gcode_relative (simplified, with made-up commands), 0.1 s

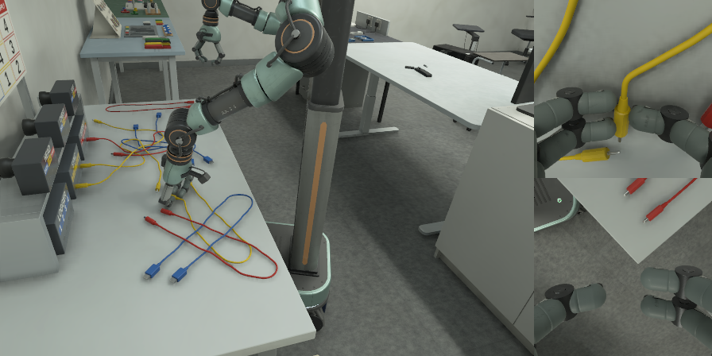R 350 -272 167, 9 1 -100, 96 -27 8, 24, tips 0 -21 130, 12 20 130, -12 20 131. L 271 429 2, 22 -17 -96, 23 97 -12, 8, tips 0 13 129, 12 -13 130, -12 -12 131. Base. Camera -40 1199 580, 7 -84 -53, -99 -12 5

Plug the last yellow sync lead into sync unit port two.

T2 G91 G1 X0.0 Y0.0 Z0.0 A0.0 B0.0 C0.0 S2.4
T2 M100 (thumb) 0.0 1.9 0.2
T2 M100 (middle) 0.0 -1.9 0.1
